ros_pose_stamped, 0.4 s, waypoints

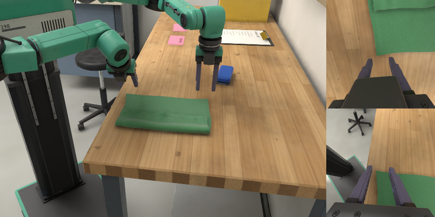R 249 225 53, -45 41 -79, 69 73 -1, 40. L 420 420 51, 1 0 -100, -67 -74 -1, 40. Camera 1023 -213 531, -67 50 -55, 60 80 1
right_pose: {position: {x: 0.2486, y: 0.2249, z: 0.0532}, orientation: {x: -0.352, y: -0.879, z: -0.115, w: 0.300}}
right_gripper: {position: 0.0405}
left_pose: {position: {x: 0.4196, y: 0.4199, z: 0.0505}, orientation: {x: -0.933, y: 0.361, z: -0.002, w: 0.002}}
left_gripper: {position: 0.0401}

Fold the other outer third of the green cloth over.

right_pose: {position: {x: 0.2598, y: 0.2373, z: 0.0194}, orientation: {x: -0.369, y: -0.873, z: -0.124, w: 0.295}}
left_pose: {position: {x: 0.4092, y: 0.4035, z: 0.0176}, orientation: {x: -0.945, y: 0.326, z: -0.001, w: 0.003}}
